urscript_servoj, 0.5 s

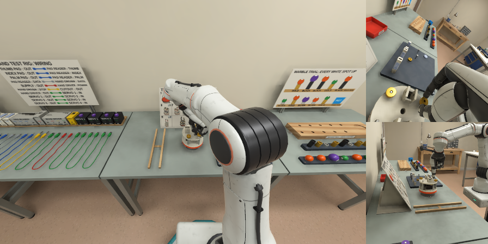R joints -23 16 90 -71 120 86, 549 71 125, -1 -1 -100, -21 -98 1, 7, tips 22 47 176, 22 86 178, 10 64 89, -14 61 80, -31 59 72. Torso joints 358. Base. Camera 27 158 620, 78 1 -62, 1 -100 0
servoj([-0.3934, 0.2788, 1.5717, -1.2358, 2.0892, 1.5024])
rq_move(241)
set_thumb([0.022, 0.047, 0.176])
set_index([0.022, 0.086, 0.178])
set_middle([0.010, 0.064, 0.089])
set_ring([-0.014, 0.061, 0.080])
set_little([-0.031, 0.059, 0.072])
set_torso([0.358])
set_base([0.000, 0.000, 0.0000])

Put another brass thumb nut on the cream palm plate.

servoj([-0.3986, 0.2771, 1.5754, -1.2336, 2.0893, 1.5076])
rq_move(255)
set_thumb([0.023, 0.059, 0.173])
set_index([0.024, 0.073, 0.174])
set_middle([0.009, 0.064, 0.089])
set_ring([-0.014, 0.061, 0.079])
set_little([-0.030, 0.059, 0.072])
set_base([0.000, 0.000, -0.0003])
